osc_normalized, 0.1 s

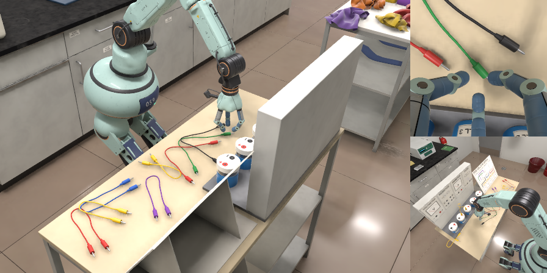R 483 -129 45, 3 -1 -100, 48 88 0, 28, tips 0 -22 146, 19 11 147, -19 11 146. Base. Camera 1004 -1303 984, -37 70 -61, 88 48 2

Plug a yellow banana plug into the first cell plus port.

[0.008, 0.047, 0.025, 0.004, -0.003, -0.098, 0.59, 0.000, 0.000, 0.000, 0.000, 0.000, 0.000, -0.009, 0.004, -0.001, 0.000, 0.000, 0.000]
